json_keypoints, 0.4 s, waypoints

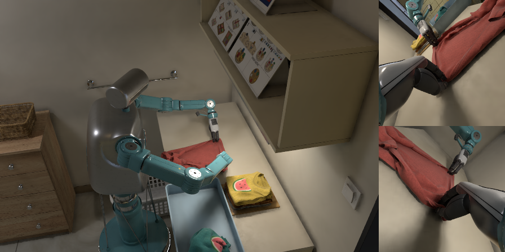R 546 -77 14, 2 9 -100, 24 97 9, 0, tips 16 43 123, 21 58 125, 4 57 124. L 581 189 14, 1 -9 -100, -7 99 -9, 0, tips 16 -43 122, 21 -57 124, 4 -56 123. Base. Camera 150 -1435 1378, 14 79 -60, 98 -19 -3
{"right": {"points": [544.1, -87.1, 133.6, 543.9, -86.4, 13.2, 548.7, -67.0, 14.9], "thumb": [16.0, 43.1, 122.7], "index": [21.2, 57.7, 124.5], "middle": [4.4, 56.9, 124.2]}, "left": {"points": [579.8, 199.6, 133.4, 580.4, 198.5, 13.0, 581.8, 178.6, 14.9], "thumb": [15.6, -43.3, 121.7], "index": [20.6, -56.8, 124.3], "middle": [4.0, -56.4, 123.3]}, "base": [0.0, 0.0, 0.000]}

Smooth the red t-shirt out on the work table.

{"right": {"points": [556.4, -90.4, 140.8, 556.8, -88.6, 20.4, 560.6, -69.1, 22.3], "thumb": [16.7, 54.1, 118.5], "index": [20.0, 49.7, 121.2], "middle": [4.8, 53.9, 123.0]}, "left": {"points": [581.6, 200.9, 139.6, 581.6, 199.0, 19.2, 583.2, 179.2, 21.1], "thumb": [16.7, -53.3, 118.8], "index": [20.1, -49.0, 121.3], "middle": [4.1, -55.3, 122.7]}}
